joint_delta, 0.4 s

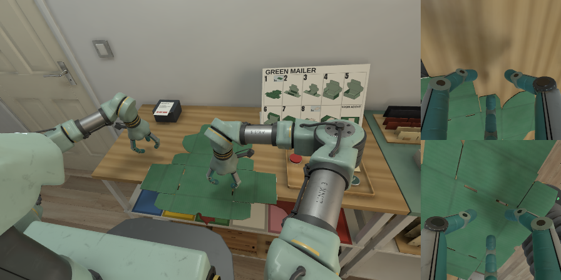R joints 92 27 -100 109 -125 94 60, 469 -80 869, 8 2 -100, -99 9 -8, 52, tips 0 -35 147, 30 17 147, -29 17 147. L joints 79 43 -77 87 -138 105 36, 595 276 881, 18 -1 -98, 88 45 16, 51, tips 0 34 147, 29 -17 147, -29 -17 146. Torso joints 323. Base. Camera 17 -189 1506, 69 22 -69, 20 -97 -11

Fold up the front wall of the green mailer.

R454382490459492503529522t500486500i512507500m488507500 L533474472385540528388522t500514500i512493500m487493500 B500500500
